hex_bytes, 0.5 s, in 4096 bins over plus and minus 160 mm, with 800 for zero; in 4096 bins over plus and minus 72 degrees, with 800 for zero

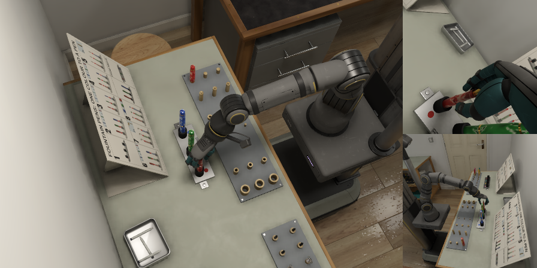R 38 1189 480, 2 100 2, -83 2 -56, 21, tips 12 22 104, 18 56 105, 4 56 105. Base. Camera 2148, 3 90 43, 100 -3 0

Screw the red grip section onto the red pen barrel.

7F38107FE7F28022E1BAC800800800800800800800800800800800800
